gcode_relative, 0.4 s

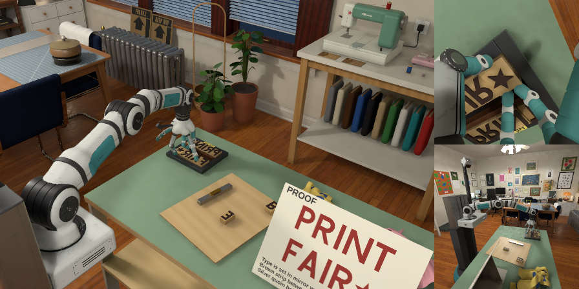R 767 207 31, -4 2 -100, 100 0 -4, 39, tips 0 -43 147, 112 -36 129, 10 17 148, -10 17 148, -110 -36 130. Base. Camera -298 -827 1044, 65 52 -56, 63 -78 1

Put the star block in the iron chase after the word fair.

G91 G1 X-0.4 Y0.0 Z-0.3 A0.0 B0.0 C0.0 S52.5
M100 (thumb) 0.0 -35.7 6.8
M100 (middle) 8.5 19.1 6.8
M100 (ring) -8.3 19.9 7.1
